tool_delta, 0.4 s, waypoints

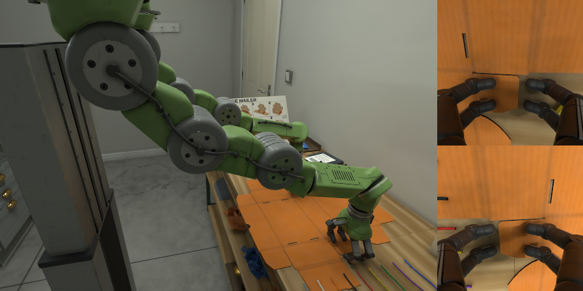R 375 603 538, -2 100 8, -22 -8 97, 39, tips 18 -27 131, 18 28 130, -18 28 130, -18 -28 130. L 304 605 856, 2 100 -8, -22 8 97, 39, tips 18 28 131, 18 -27 130, -18 -28 130, -18 28 130. Base. Camera 1464, -1 42 91, 100 2 0

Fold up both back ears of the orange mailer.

R500499502500500500501t500500499i500500500m500500500r500500500 L499498501500500500501t500500499i500500500m500500500r500500500 B500500500
